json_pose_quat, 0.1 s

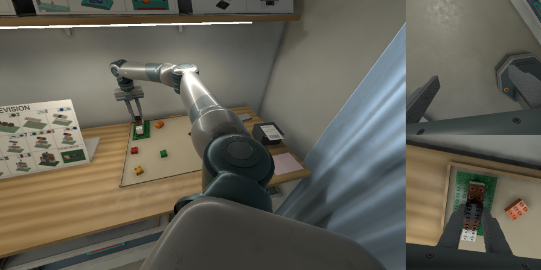R 647 -638 99, 0 0 -100, -83 -56 0, 31. L 495 489 425, 0 0 -100, 0 -100 0, 128. Base. Head -72 41. Camera 80 -80 579, 22 -72 -66, -95 -30 0
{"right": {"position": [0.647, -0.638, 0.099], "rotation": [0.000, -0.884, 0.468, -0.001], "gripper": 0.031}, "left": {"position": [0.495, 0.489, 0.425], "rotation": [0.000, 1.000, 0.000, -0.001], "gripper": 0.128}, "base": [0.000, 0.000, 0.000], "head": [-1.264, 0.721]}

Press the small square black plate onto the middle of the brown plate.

{"right": {"position": [0.647, -0.638, 0.098], "rotation": [0.003, -0.883, 0.470, -0.001], "gripper": 0.021}, "left": {"rotation": [0.000, 1.000, 0.000, -0.002]}}
